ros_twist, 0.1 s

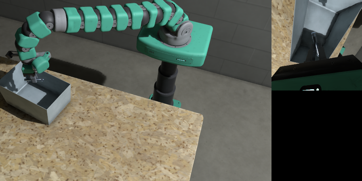R 562 -535 177, 0 0 -100, -93 -37 0, 12. Camera 1334 146 1253, -62 -16 -77, -31 95 5

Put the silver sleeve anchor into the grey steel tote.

twist: {linear: {x: 0.000, y: -0.002, z: -0.067}, angular: {x: 0.00, y: 0.00, z: 0.00}}
gripper: {position: 0.000}
